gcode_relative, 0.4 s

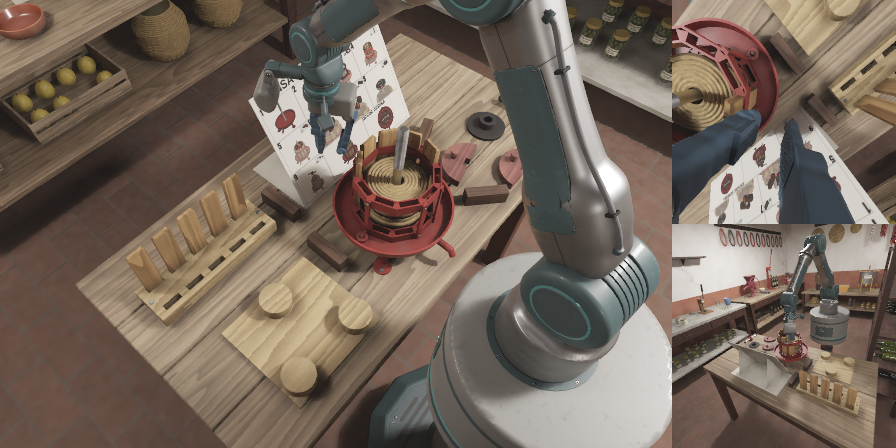R 552 -102 266, 0 0 -100, 89 46 0, 26. Base. Camera 98 430 1029, 35 -43 -83, -79 -62 -1

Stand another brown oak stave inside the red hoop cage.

G91 G1 X69.4 Y57.8 Z-13.6 A0.2 B0.1 C-14.7 S26.0
